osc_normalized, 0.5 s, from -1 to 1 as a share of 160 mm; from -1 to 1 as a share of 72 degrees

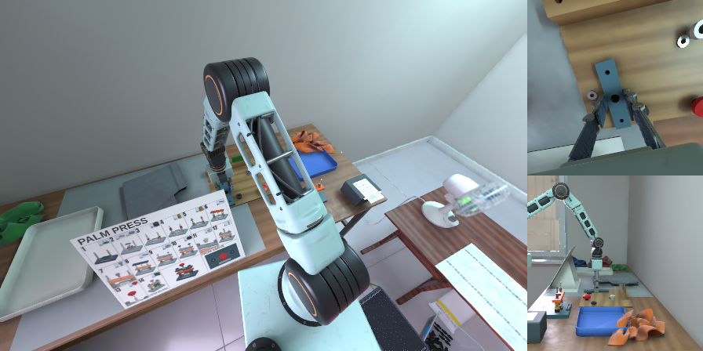R 497 197 31, 0 0 -100, 24 -97 0, 36. Base. Camera -6 119 736, 62 -13 -78, -21 -98 0

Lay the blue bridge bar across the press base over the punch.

[0.006, -0.003, 0.068, 0.000, 0.000, 0.000, 1.00, 0.000, 0.000, 0.000]
